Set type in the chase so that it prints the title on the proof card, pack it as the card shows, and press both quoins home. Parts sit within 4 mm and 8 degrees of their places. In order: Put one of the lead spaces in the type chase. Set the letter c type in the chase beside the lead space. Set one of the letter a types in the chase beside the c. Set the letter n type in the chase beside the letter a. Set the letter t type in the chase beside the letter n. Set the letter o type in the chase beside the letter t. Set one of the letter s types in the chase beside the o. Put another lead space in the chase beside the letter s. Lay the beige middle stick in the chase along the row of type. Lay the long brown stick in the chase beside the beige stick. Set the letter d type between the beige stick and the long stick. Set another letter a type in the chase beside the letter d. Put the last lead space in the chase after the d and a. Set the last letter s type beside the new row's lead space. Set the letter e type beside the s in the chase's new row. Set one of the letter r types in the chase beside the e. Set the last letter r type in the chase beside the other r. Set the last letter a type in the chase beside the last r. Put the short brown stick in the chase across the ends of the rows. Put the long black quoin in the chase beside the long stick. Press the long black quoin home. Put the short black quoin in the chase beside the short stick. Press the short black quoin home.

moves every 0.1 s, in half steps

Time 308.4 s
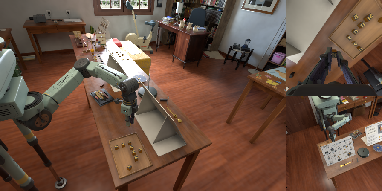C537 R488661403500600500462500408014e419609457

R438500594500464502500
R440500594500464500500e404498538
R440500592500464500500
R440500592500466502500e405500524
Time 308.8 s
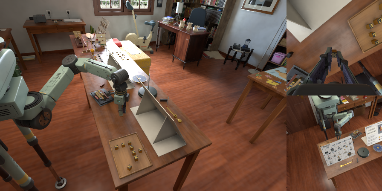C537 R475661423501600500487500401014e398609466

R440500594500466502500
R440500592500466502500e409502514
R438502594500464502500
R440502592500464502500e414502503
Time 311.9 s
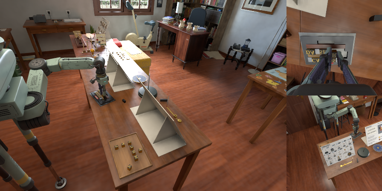C537 R435675485501600500564500423014e346619466

R500510498
R500508500
R500506500
R498504502
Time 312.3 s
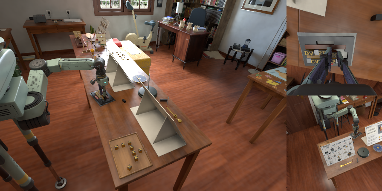C537 R435676485501600500564500423014e346620467

hold
R496502502
R498500502
R498500502
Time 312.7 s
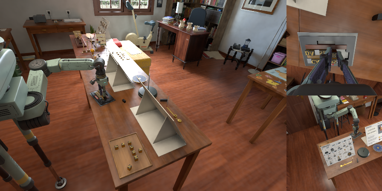C537 R434677485501600500564500423014e345620466

hold
hold
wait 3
R500500500500500500515
R500500500500500500506
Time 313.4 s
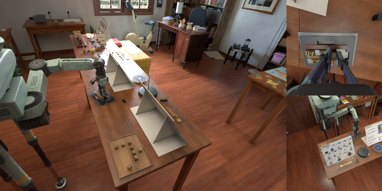C537 R434677485501600500564500423019e345620466

hold
hold
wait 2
R500492500
R500484500
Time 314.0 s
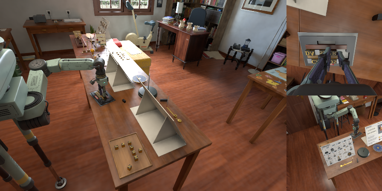C537 R434676485501600500564500423020e345620466

R500472500
R500464500
R500454498500502500500e504474494
R502450496500504500503
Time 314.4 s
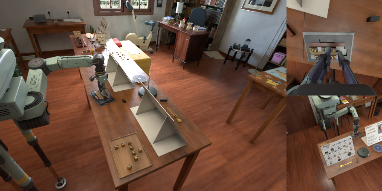C537 R434669485501600500563500422020e346616466

R507456488500508500500
R512468473500514502497
R519482457500524502500
R525494444500532500500e516494503
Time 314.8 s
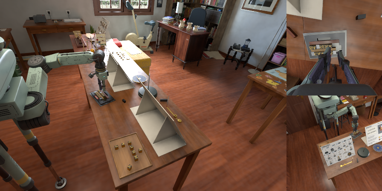C537 R437661480500600501554500416019e348613466

R526500440498536500500
R528500436498540500500
R526500436500538500500
R526502436500538500500e527498508
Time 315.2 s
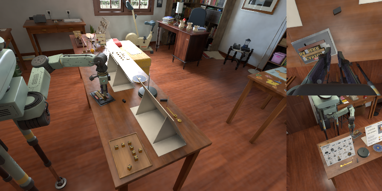C537 R442661466501600500529500404019e353614467

R526500436500538500500
R528500436498538500500
R528500436498538500500
R528500436500538500500e540498506
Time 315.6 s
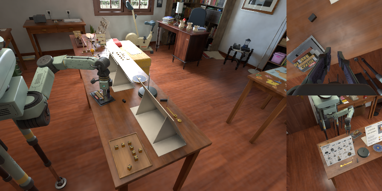C537 R448662453500600500502500400019e360614469

R528500436500538500500
R528500436500538500500
R528500436498536500500
R528500436498538500500e552498503
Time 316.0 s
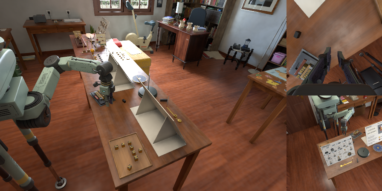C537 R454661439500600500474500403019e370614470

R528500436500538500500
R528500436500538500500
R528502436498538500500
R528502438498538500500e558500494
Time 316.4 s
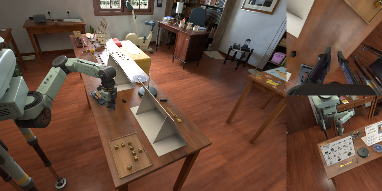C537 R460662426500600500448500414019e383614470

R528500438500536498500
R528498438500536498500
R528498436500538500500
R528498438500538500500e565498484
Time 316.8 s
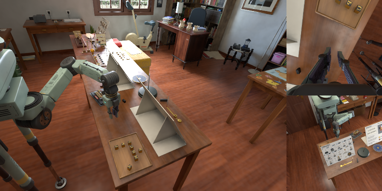C537 R466661412500600500427500432019e396614468

R528498436498538500500
R526498438498538500500
R528500436500538500500e565500476
R528500438500536498500
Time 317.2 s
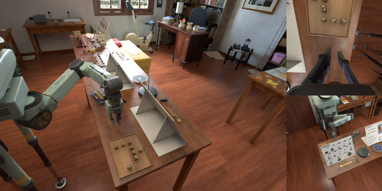C537 R471661399499600500411500455019e410614463

R528500436500538498500
R526502436498538500500e562502468
R526500436498538500500
R526498436500538500500
